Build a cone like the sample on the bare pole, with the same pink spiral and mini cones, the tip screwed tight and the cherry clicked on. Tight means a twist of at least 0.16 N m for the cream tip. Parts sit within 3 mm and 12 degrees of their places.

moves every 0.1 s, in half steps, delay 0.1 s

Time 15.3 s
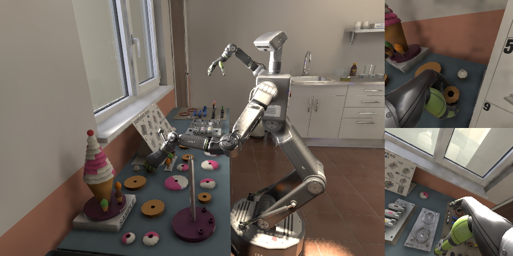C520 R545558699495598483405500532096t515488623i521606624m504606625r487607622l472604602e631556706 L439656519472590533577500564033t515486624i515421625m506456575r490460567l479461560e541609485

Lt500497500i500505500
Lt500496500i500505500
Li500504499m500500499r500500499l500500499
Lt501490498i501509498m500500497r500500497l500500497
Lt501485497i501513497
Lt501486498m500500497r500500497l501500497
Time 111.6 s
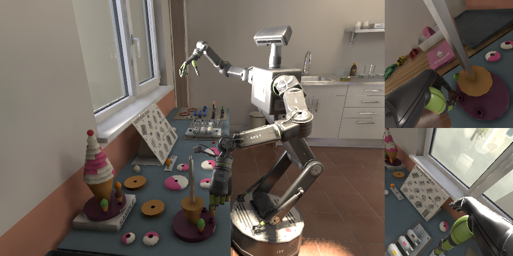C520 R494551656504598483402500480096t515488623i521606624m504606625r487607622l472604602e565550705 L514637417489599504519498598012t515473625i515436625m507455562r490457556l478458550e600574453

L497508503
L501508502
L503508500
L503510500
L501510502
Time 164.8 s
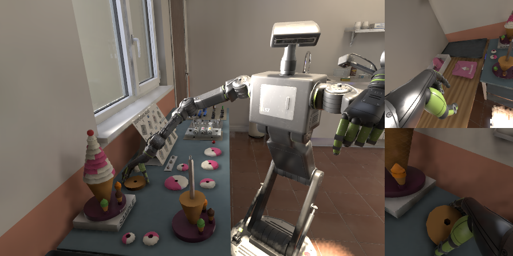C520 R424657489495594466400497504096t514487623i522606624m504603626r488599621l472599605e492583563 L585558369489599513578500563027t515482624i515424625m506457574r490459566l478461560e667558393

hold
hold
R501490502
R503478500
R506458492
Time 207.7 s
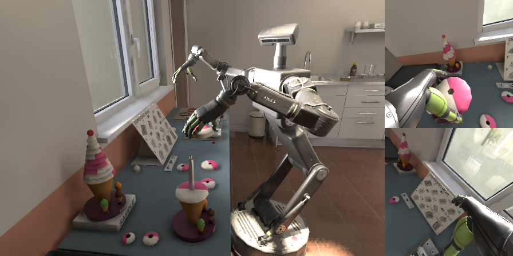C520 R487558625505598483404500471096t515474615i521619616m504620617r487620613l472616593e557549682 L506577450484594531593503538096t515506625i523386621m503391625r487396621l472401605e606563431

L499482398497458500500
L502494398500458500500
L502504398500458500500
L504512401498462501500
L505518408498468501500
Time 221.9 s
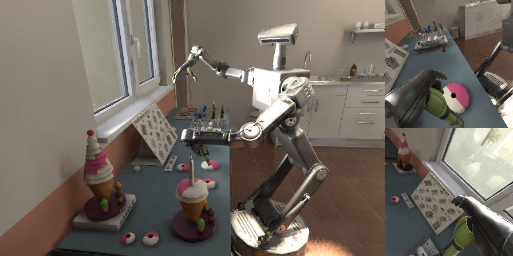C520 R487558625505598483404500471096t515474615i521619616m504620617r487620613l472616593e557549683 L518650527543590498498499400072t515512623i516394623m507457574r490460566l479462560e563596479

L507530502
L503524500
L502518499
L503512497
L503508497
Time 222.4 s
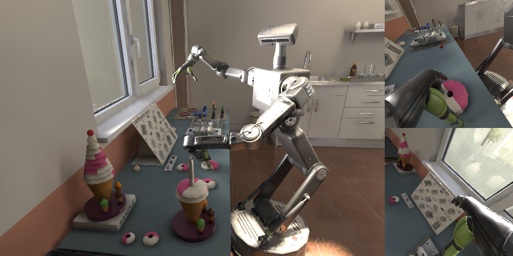C520 R487558625505598483404500471096t515474615i521619616m504620617r487620613l472616593e557549682 L519657528543590498498499400072t515512623i516394623m507457574r490460566l479462560e563598481

hold
hold
hold
L502500499t500492501i500508502
Lt500490501i500512502
L502500499i500506502
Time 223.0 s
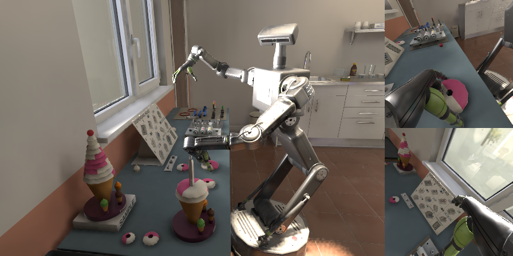C520 R487558625505598483404500471096t515474615i521619616m504620617r487620613l472616593e557549683 L519658528543590498498499400069t515510623i516395624m507457574r490460566l479462560e563598481

Lt500494502i500506502l500499499
Lt500490503i500514503m500500498r500499498l500499498
Lt500484503i500520503m500500497r500500497l501500497
Lt500482502m500500497r500500497l501500497
Lm500500497r500500497
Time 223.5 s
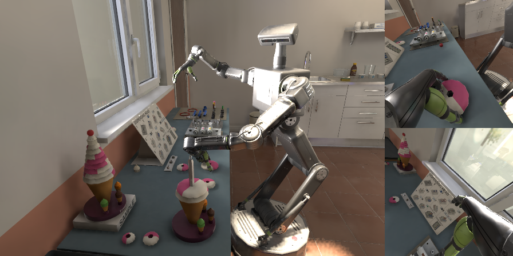C520 R487558625505598483404500471096t515474615i521619616m504620617r487620613l472616593e557549683 L519658528543590498498499400064t516508624i516400625m507457572r490460564l479461558e563598482

Lm500500497r500500497l500500497
L503492497m500500497r500500497
L502480493
L500462484m500500497r500499497l500499498
L500446474500496500500
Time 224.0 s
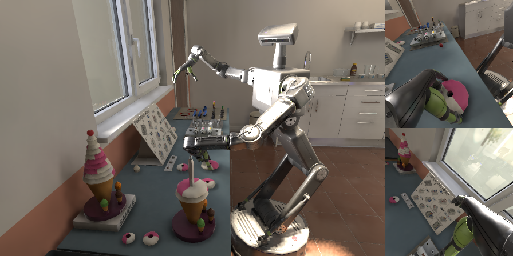C520 R487558625505598483404500471096t515474615i521619616m504620617r487620613l472616593e557549682 L519657527543590498498499400064t515507624i516400625m507457568r490460560l479461554e563598481

L498440463500484500500m500500497r500499497l500499498
L495438453500472500500
L495442450502460499500m500499498r500499498l500499499
L495444447503452500500e544488430
L496446444500446500500
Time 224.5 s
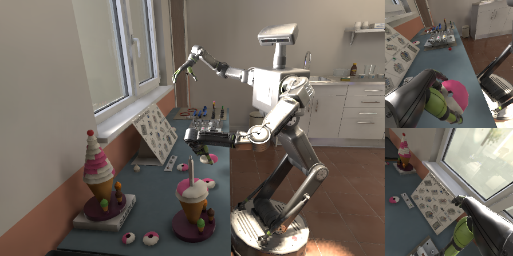C520 R487558625505598483404500471096t515474615i521619616m504620617r487620613l472616593e557549682 L517641517542590507518499402064t515507624i516400625m507456564r490459557l478459552e569595467

L496444441500444500500m500499499r499498499l500499499
L497444440500444500500
L499444439500444500500
L499444439501444502500
L502446439502442499500
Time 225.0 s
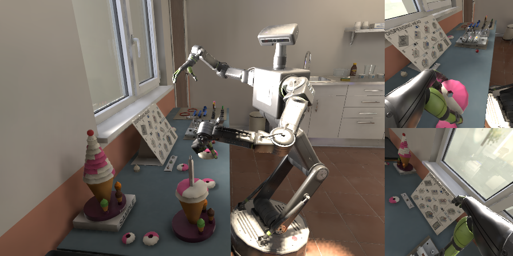C520 R487558625505598483404500471096t515474615i521619616m504620617r487620613l472616593e557549683 L515626502533590527565499424065t515507624i516400625m507455563r490457555l478458551e585590449

L502446439502442499500
L502446439500444500500
L502446439500444500500
L505448439500442500500
L506448438500442500500e554454471
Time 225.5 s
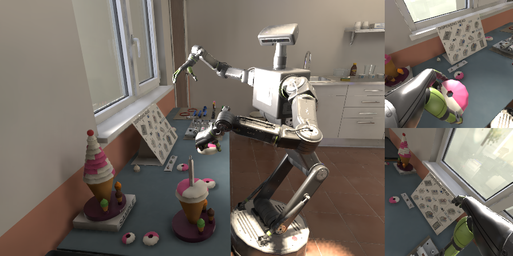C520 R487558625505598483404500471096t515474615i521619616m504620617r487620613l472616593e557549682 L514611484512590541597499474065t515507624i516400625m507455563r490457555l478458551e605580436

L506448438501444502500
L505448439501444502500
L507450440500444500500
L507450440500442500500
L506452438500442500500
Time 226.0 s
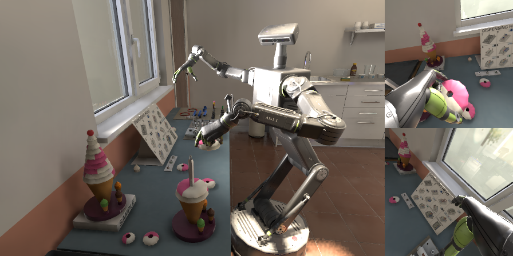C520 R487558625505598483404500471096t515474615i521619616m504620617r487620613l472616593e557549683 L514597467488590541596500528065t515507624i516400625m507455563r490457555l478458551e616569431

L506454438502442499500
L506456435502442499500
L506458435500444500500
L505460434500444500500
L502466433500442500500
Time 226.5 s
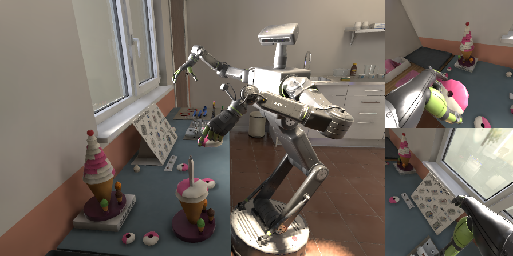C520 R487558625505598483404500471096t515474615i521619616m504620617r487620613l472616593e557549683 L515585448469590530567499574065t515507624i515400625m507455563r490457555l478458551e617566430

L501472432500442500500
L500478430500444500500
L498482432499444498500
L495490434499448498500
L493496438500456500500
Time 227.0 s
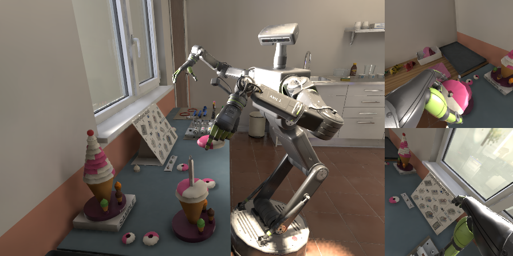C520 R487558624505598483404500471096t515474615i521619616m504620617r487620613l472616593e557549683 L514579428458590509520499598065t515507624i515400625m507455563r489457555l478458551e606567432

L493502441502468499500
L494502445500480500500e480494504
L495502460499488498500
L498500476
L500500490
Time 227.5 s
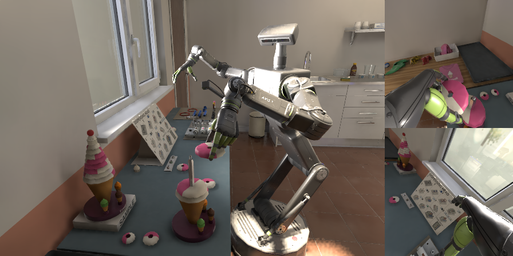C520 R487558624505598483404500471096t515474615i521619616m504620617r487620613l472616593e557549683 L511580414457591500497499600065t515507624i515400625m507455563r490457555l478458551e602567433

hold
L503498500
hold
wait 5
L503496503
hold
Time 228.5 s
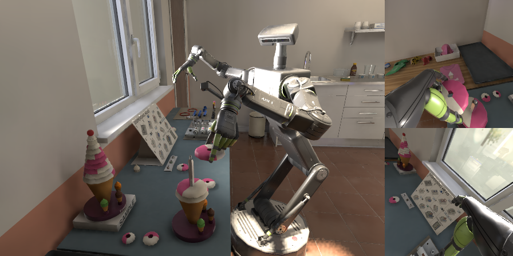C520 R487558624505598483404500471096t515474615i521619616m504620617r487620613l472616593e557549682 L511580413458591499497499600065t515507624i515400625m507455563r490457555l478458551e602567433

L501498502
L501498502
hold
L501496502
L495498504
L488498507
L475500513
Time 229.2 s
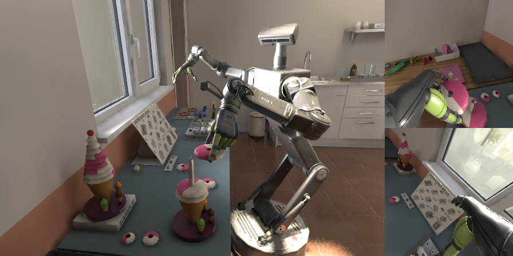C520 R487558624505598483404500471096t515474615i521619616m504620617r487620613l472616593e557549682 L510580413457590500497499600065t515507624i515400625m507455563r490457555l478458551e600567434

L463502518
L454504522
L452502524
L461504519
L475506513500502500500
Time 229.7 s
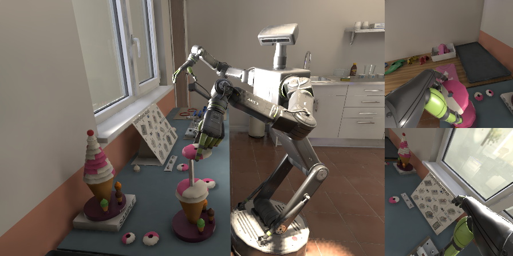C520 R487558625505598483404500471096t515474615i521619616m504620617r487620613l472616593e557549682 L498581419458591500497499600065t515507624i515400625m507455563r490457555l478458551e588569439

L489512506
L497516503
L500518500
L503518500
L503520500
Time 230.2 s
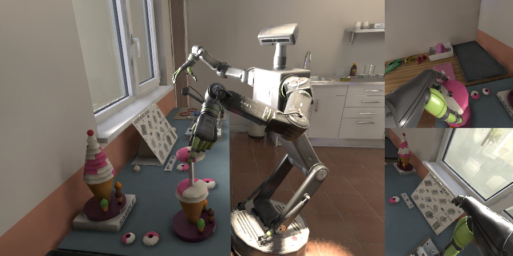C520 R487558625505598483404500471096t515474615i521619616m504620617r487620613l472616593e557549683 L495585420458591500498499600065t515507624i515400625m507455563r490457555l478458551e587570439

L503522500
L503526500
L503534500
L501550502e507512499
L502562499
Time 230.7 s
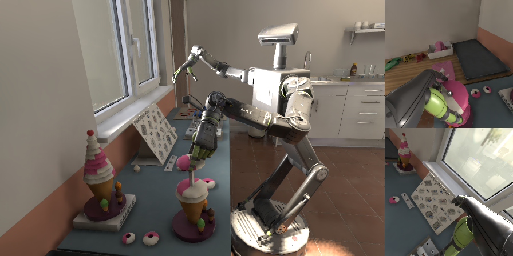C520 R487558625505598483404500471096t515474615i521619616m504620617r487620613l472616593e557549683 L495595420458591500498499600065t515507624i515400625m507455563r490457555l478458551e590574439

L502564499
L501562502
L501548502
L503534500
L503520500
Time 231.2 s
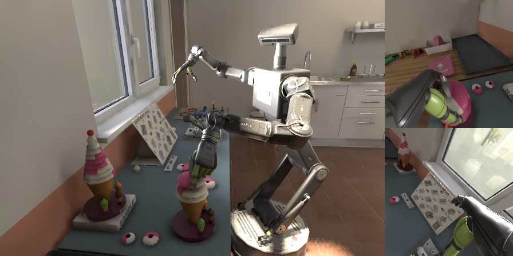C520 R487558625505598483404500471096t515474615i521619616m504620617r487620613l472616593e557549683 L495611420458591500498499600065t515507624i515400625m507455563r490457555l478458551e592580440

L501512502
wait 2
L500502500t500486502i500512502
Lt500495501i500504501
L503502500t500501500i500499500
Lt500503500i500497500
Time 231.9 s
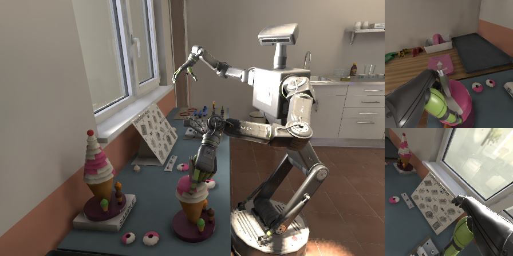C520 R487558625505598483404500471096t515474615i521619616m504620617r487620613l472616593e557549682 L495613420458591500498499600066t515507624i515399625m507455563r490457555l478458551e592580440

Lt500505499i500496499
Lt500505499i500496499m500501505r500502504l501502503
Lt500502499m500501506l500501503
Li500499500m500500506r500502507l501502506
Lm500500506r500500504l500501503
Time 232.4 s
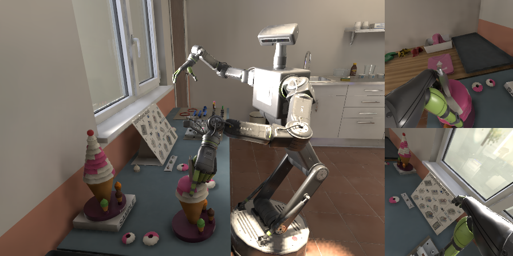C520 R487558625505598483404500471096t515474615i521619616m504620617r487620613l472616593e557549683 L495614420458591500498499600074t515514622i515393623m507456568r490459559l478459553e592581440

Lt500499501m500501505r500500502
L502496499r500500502l500500502
Li500499500
Lm500500501r500500502
L503498500r500500502l501500501
